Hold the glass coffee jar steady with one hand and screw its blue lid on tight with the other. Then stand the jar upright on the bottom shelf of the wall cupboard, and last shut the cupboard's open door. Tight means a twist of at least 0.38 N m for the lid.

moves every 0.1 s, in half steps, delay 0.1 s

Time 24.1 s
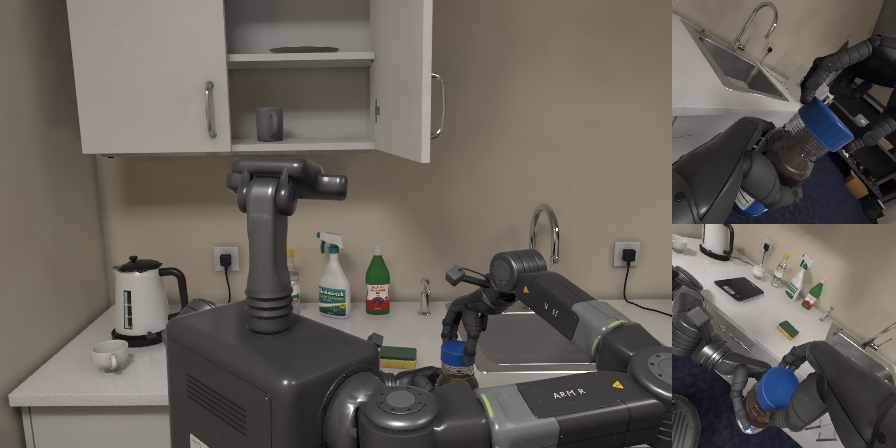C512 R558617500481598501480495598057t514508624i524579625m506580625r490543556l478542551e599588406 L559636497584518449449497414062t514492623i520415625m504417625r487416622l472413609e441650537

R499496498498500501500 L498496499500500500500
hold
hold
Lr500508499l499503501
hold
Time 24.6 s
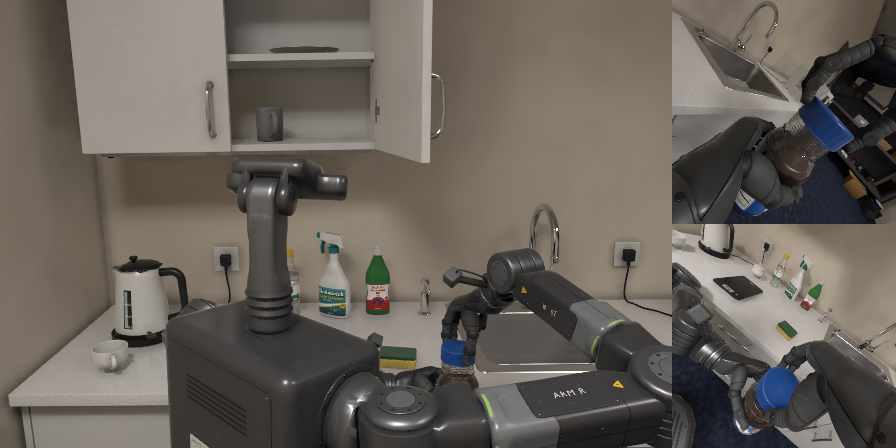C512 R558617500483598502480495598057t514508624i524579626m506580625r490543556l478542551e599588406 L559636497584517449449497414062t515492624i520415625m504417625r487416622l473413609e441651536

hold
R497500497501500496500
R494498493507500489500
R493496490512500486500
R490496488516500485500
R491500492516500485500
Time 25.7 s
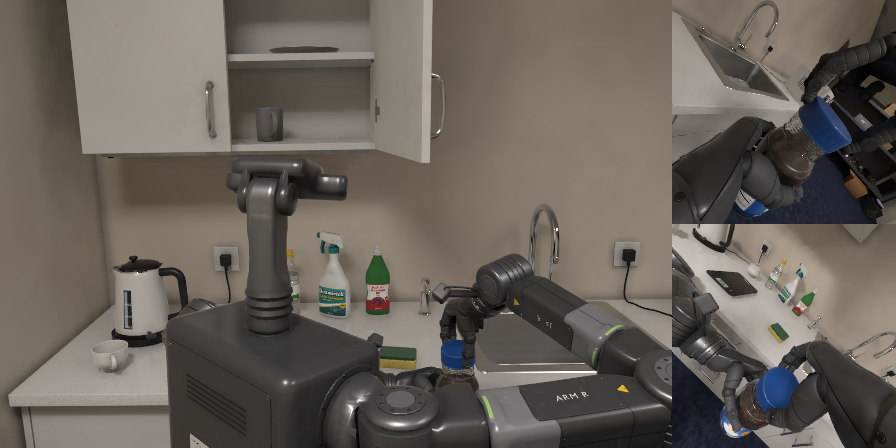C512 R559617501495599513479486597057t515507624i524579625m507579625r490543556l478542551e599588403 L559636497584517449449497414062t515492624i520415625m504417625r487416622l472413609e441651536

R501504502490500507500 L498496499
R501504502488500508500
R500506500488500508500
R499508498488500510500
R499508496492500507500
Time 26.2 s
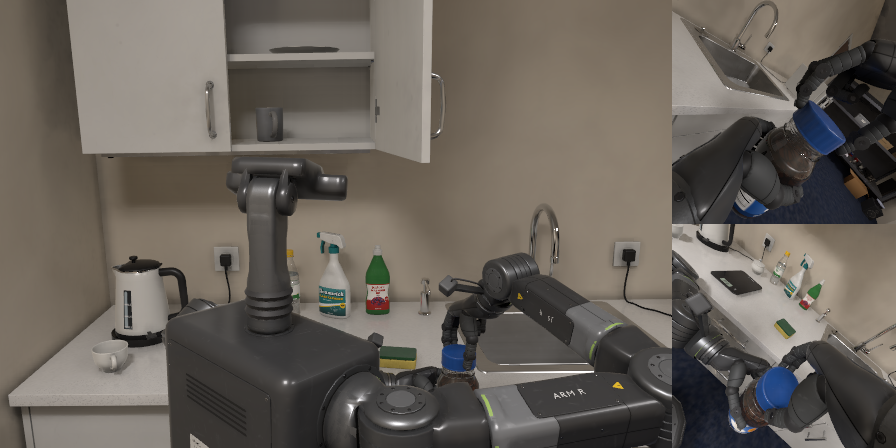C512 R559619501487599503480494598057t515507624i524579625m507579625r490543556l478542551e599589406 L559636497584518449449497414062t515492624i520415625m504417625r487416622l472413609e441650537

R497508497
R498508499498500501500
R498510499
R499510498
R498512499
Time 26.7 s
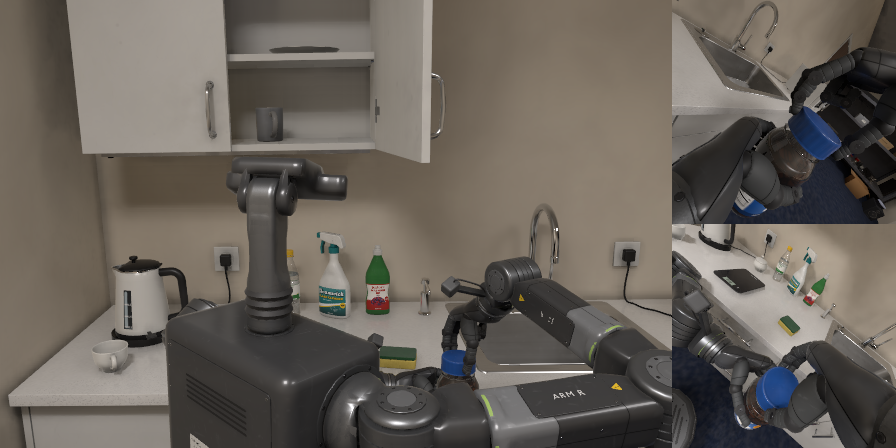C512 R559622500485599500480497598057t516507624i524579625m507579625r490543556l478542551e599590407 L559636497584518449449497414062t514492623i520415625m504417625r487416622l472412609e441651537

R498512499
R498496499 L498496499500500500500
hold
hold
hold
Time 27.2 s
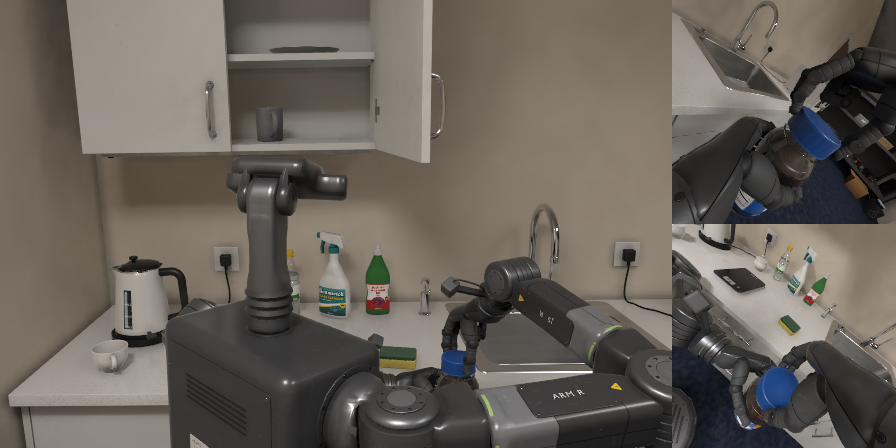C512 R559622500485599499480498598057t516507624i524579625m507579625r490543556l478542551e599590407 L559636497584518449449497414062t514492623i520415625m504417625r487415622l472412609e441651536

hold
Lt506455490l499502501
R499498496502502499500
R499498496502514499500
R499498496502532499500
R499500496500554500500 Ll500501500
R498500494500574500500
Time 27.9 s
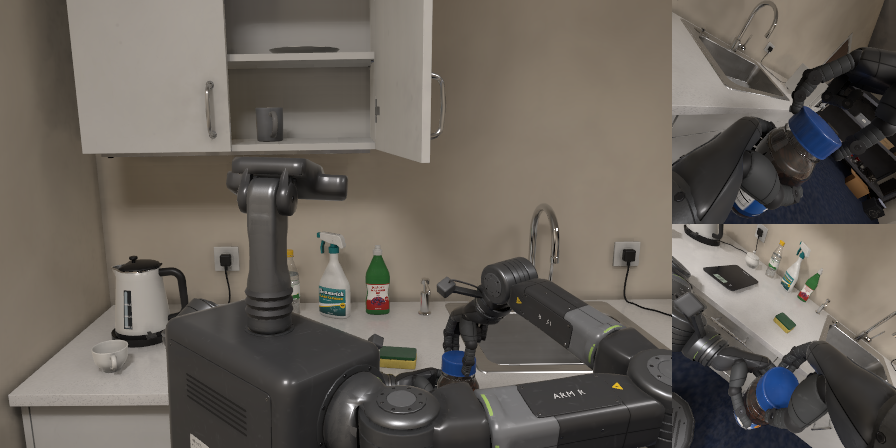C512 R559622500485599501490497599057t515507624i524579625m507579625r490543556l478542551e599589406 L559637497584518449449497414062t515492624i521415625m504417625r487416622l472412610e441651536

R498500494501588498500e495480525
R496498495501598498500e488476552
R496500495502606499500e477464578 Ll499503501
R496498495501610498500
R494502493499614498500e452432604
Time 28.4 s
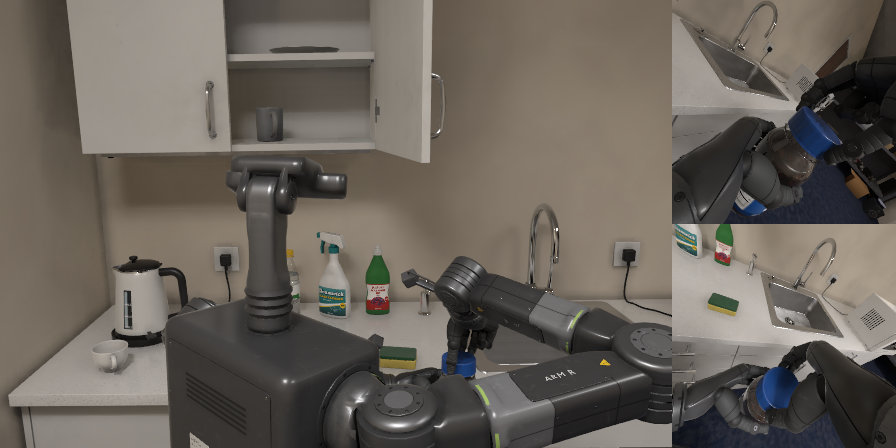C512 R558622499491599512564497577057t515507624i524579625m507579625r490543556l478542551e596582414 L559636497584518449449497414062t514492624i521415625m504417625r487416622l472412609e440650536

R494498493499614498500e431398598
R494500493498614499500e411380587 Ll500501500
R494500493498616499500e394388580
R492498494498616499500e386402572
R494498495499616498500e388426565 Ll500503501
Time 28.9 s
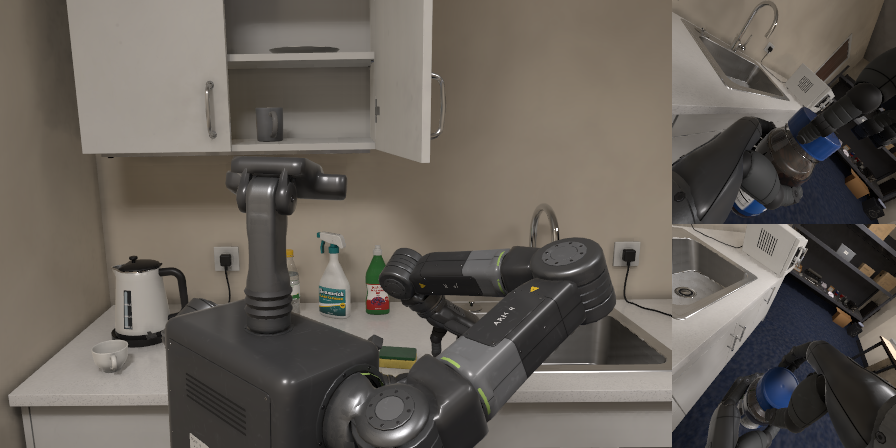C512 R557623498506599514599496486056t515507624i524579625m507579625r490543556l478542551e578558438 L558637497584518449449497414062t514492623i521415625m504417625r487416622l472412609e441651536

R495496497501614498500e430486561
R494498500502614499500e481546556
R496502499500612500500e489548547 Ll499502500
R498502499500612500500e477522534
R496500499502610499500e478510523
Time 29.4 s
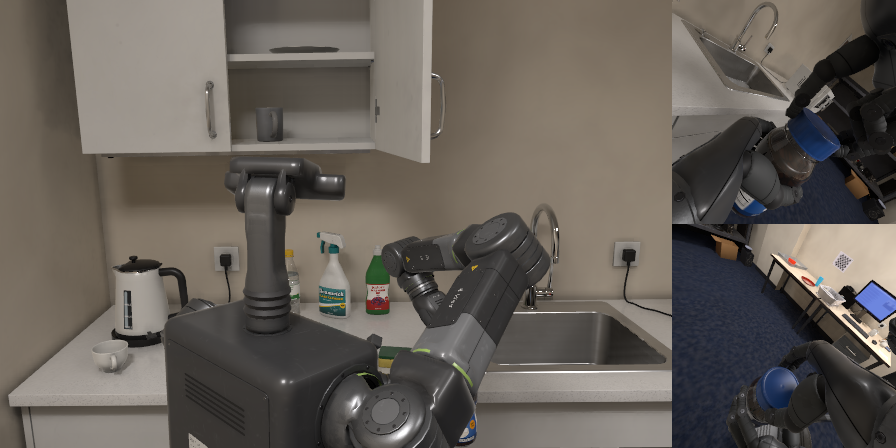C512 R555622499517599501539494408056t515507624i524579625m507579625r490543556l478542551e562555453 L558636497584518449449497414062t514492623i521415625m504417625r487416622l472412609e440651536

R494498500502602501500e497516511
R496500499502592501500e519524501 Lt507455490l500503501
R499500498502578499500e537532491
R501500498502562499500e544536487
R499502498502548499500e539530484
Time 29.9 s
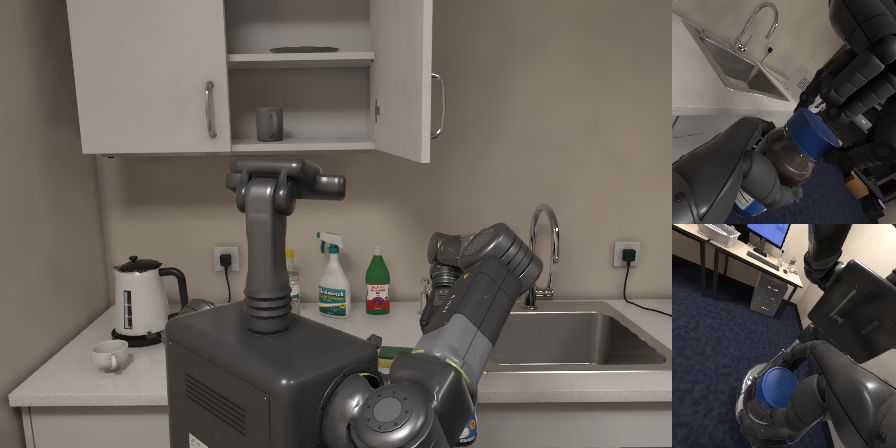C512 R555622501512598488454495412056t515507624i524579625m507579625r490543556l478542551e563560455 L558636497584518449449498414062t515492624i521415625m504417625r487416622l472412609e440651536

R499500498502542499500
R499498498502538499500
R499500498502538499500
R499500498502540499500
R499500498502540499500
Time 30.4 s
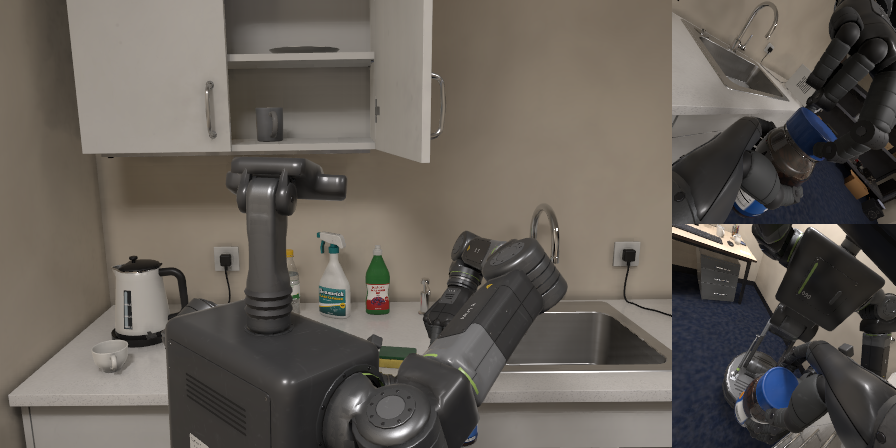C512 R555623502507598484423495436056t515507624i524578625m507579625r490543556l478542551e570564451 L558637497584518449449497414062t515492624i521415625m504417625r487416622l472412609e440651536

R501500498502540499500
R499500498502540499500
R499500498502542499500t509547488i497477495
R499500498502542499500
R500500500502540499500
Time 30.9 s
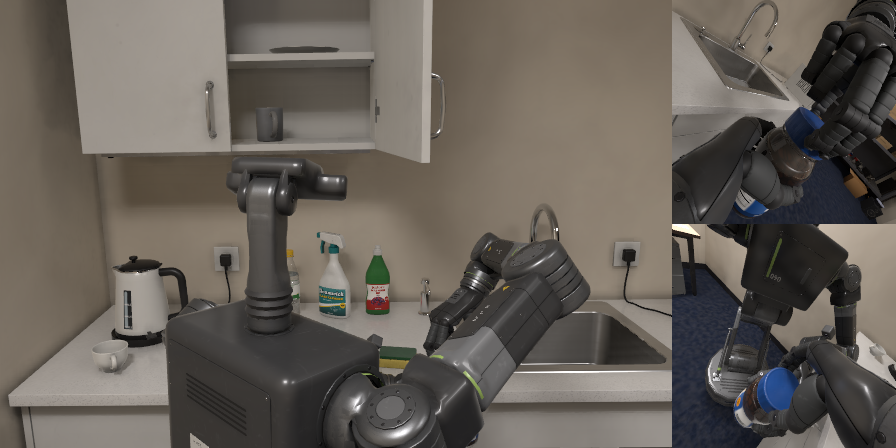C512 R556623502502598483406496467056t509508624i525578625m508580625r490543556l478542551e576563445 L558637497584518448448497415062t515492624i521415625m504417625r487416622l472413609e440651536

R502500499502534499500t514547488i496477495
R500500500502526499500e520506477 Lt505455490m501518495r500508499l501501500
R499498498500500500500t517547488m497476492e499502502 L499496498500500500500
hold
Rt517547488
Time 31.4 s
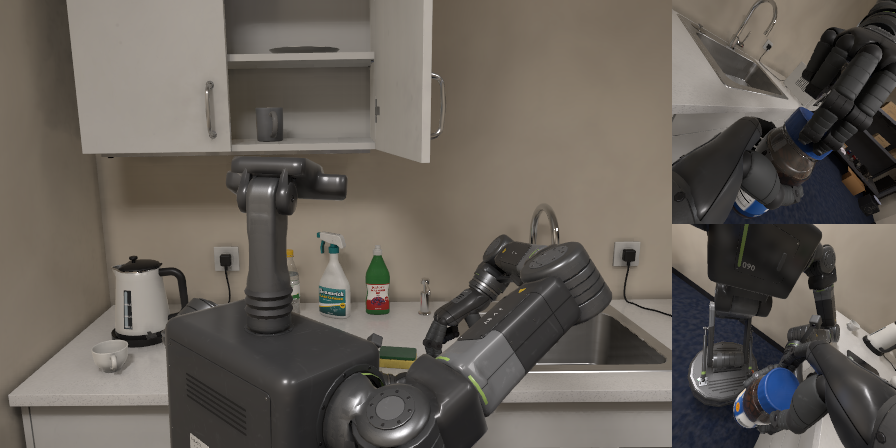C512 R557623502498599483401496487056t509508624i525578625m508580626r490543556l478542551e579562440 L558637497583517447446496416062t516492624i521415625m504417625r487416622l472413609e440650537

hold
hold
R499496496t515544490i497479495m499479493
Rt507520499i498490499m499490498
R499494498t499500500i500501500m500500501
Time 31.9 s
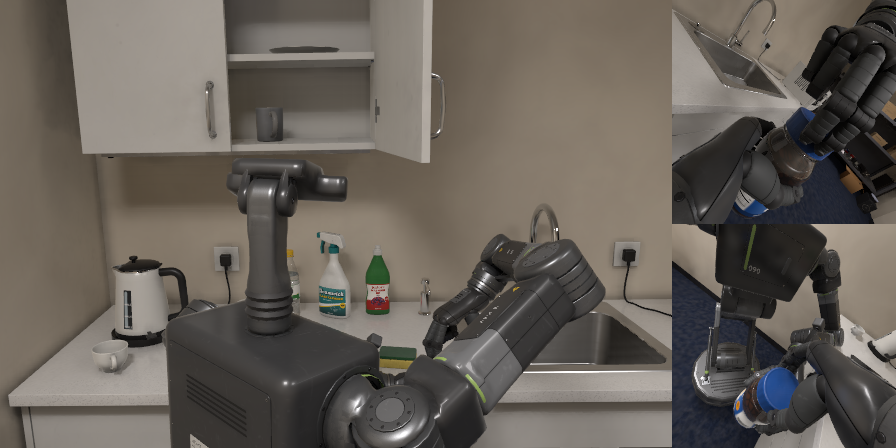C512 R556622502499599483401496483056t512507624i525578625m507579625r490543556l478542551e578562441 L558636497582517446446496416062t515492624i521415625m504417625r487416622l473413609e440650537

R499492498t500499500m500501500 L498498499501494502500
R499490498t501499500i500502500m500502500
R499486496t502499500i500502500m500502499
R499470496t501498500i500504500m500504500 Lt502455490r500508499
R502452493500498500500t503495500i499509500m500508500r500498503l500499504
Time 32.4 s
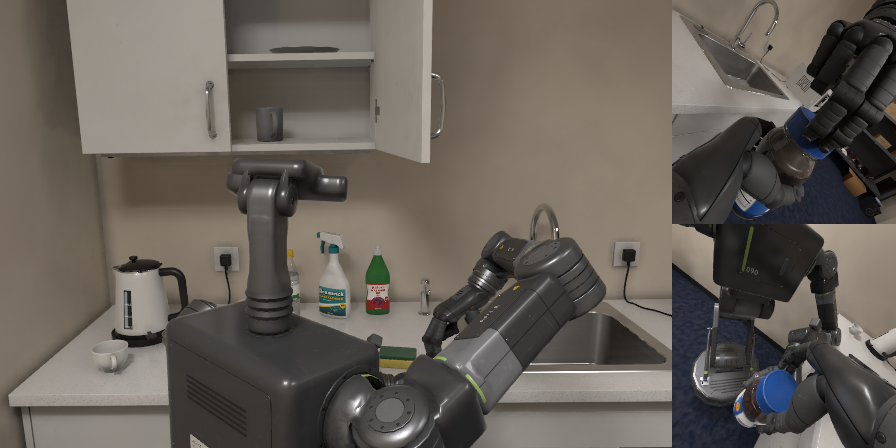C512 R556620502499599483401496485063t511503624i525580625m507582626r490543556l478542551e578561440 L558637497584517448448496415062t517492624i521415625m504417625r487416622l473413609e440651537

R511446482500486500500t503493500i499513500m499513500r500497504l500499503
R523452466500474500500t503490500i499516500m499516499r500498506l501498506
R532468455500466500500t501494501m499510500l501499503 L499496498
R537482449500464500500m500505500 L501494502
R535490450500462500500t501501500r500500502l500500502 L497486526502494499500
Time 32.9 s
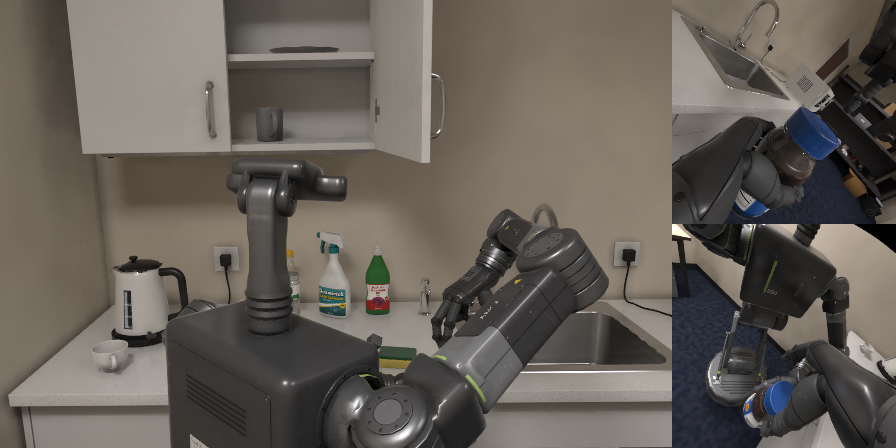C512 R562610495502599483406496466092t514492624i524599626m506600626r490540562l479539556e578558438 L558637497584517448448496415062t516492624i521415625m504417625r487416622l473413609e440651537

R534492452500462500500t501501500r500500502 L493478554502488499500
R533494457500460500500e502488487 L488472579500482500500e477472521
R532496459500462500500r500500502l500500502e488468489 L486466594500478500500e476466524
R526498461501462502500e478458490 L485462603500476500500e476464524
R524502461501460502500l501500501e478462490 L481462604501474502500e476466524
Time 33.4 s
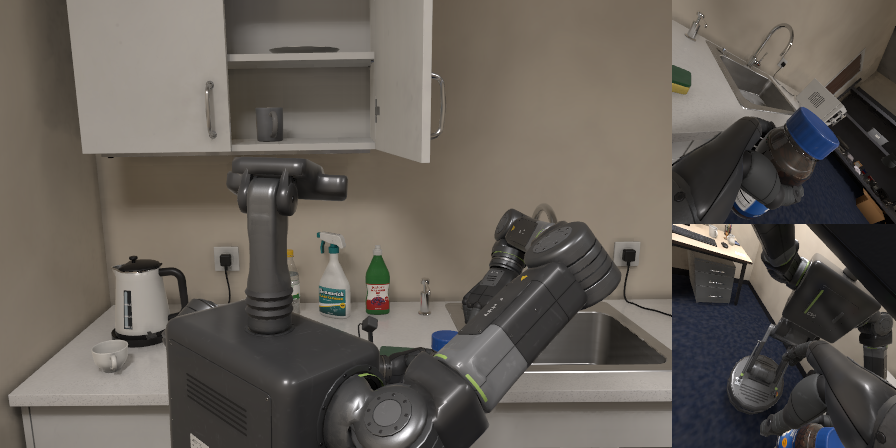C512 R570609484506599486423496436091t515494624i524600626m506600626r490540565l478539559e579554433 L557631516590517460460497408062t516492624i521415625m504417625r487416622l473413609e436646540

R524504463501460502500e484470488 L479458603501474502500t502455490e478466523
R523506464501462504500e493480485 L475454597500474500500e477464521
R523506466503462503500e501486481 L469450593500474500500e475462520
R525506465503462503500e504490478 L464444590502474499500e475460520
R524506468503462503500 L459438587502474499500e475458520
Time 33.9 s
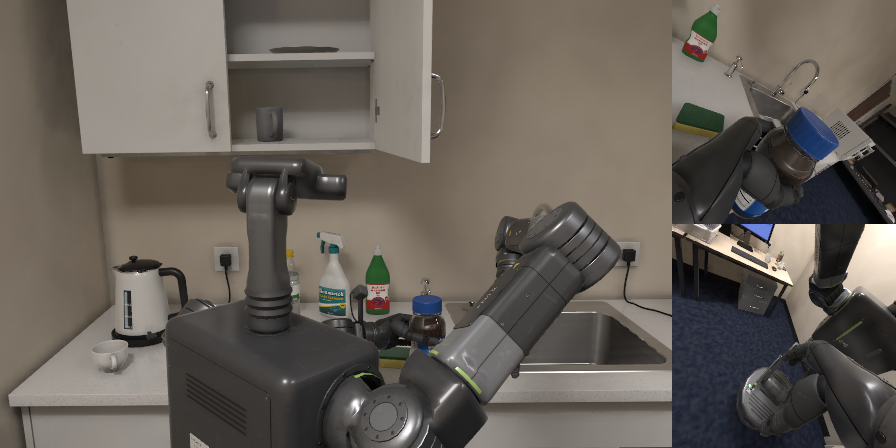C512 R576610475508599490450495413091t515494624i524600626m506600626r490540566l479539559e576547429 L551620543597518482483496402062t516492624i521415625m504417625r487416622l473413609e429637546

R522506468501462504500 L456434582500474500500e476458518
R520508469501460504500 L450430578500474500500e475456516
R520510471501462504500 L449432572501474502500e477456513
R520510471504462505500 L450428569501474502500e479456513
R522510470504462505500 L450426569500474500500e483458512
